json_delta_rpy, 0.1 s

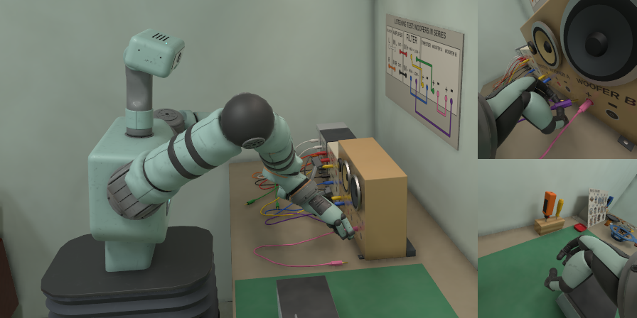R 493 -179 995, 38 25 -89, 45 -89 -6, 12, tips 14 23 90, 14 56 92, 5 37 62. L 531 133 884, 47 -4 -88, -29 -95 -11, 2, tips 14 -27 90, 16 -46 92, 5 -38 52. Base. Camera 288 -1239 1562, -1 94 -33, 100 -2 -9

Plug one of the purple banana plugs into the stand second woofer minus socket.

{"right": {"grip": 0.15}, "left": {"position": {"x": -1.2, "y": -11.5, "z": -3.7}, "rotation": {"roll": 1.7, "pitch": -2.6, "yaw": 2.4}, "grip": 0.00, "thumb": {"thumb_x": -0.6, "thumb_y": 1.4, "thumb_z": 1.0}, "index": {"index_x": -0.5, "index_y": -0.9, "index_z": 1.4}}}
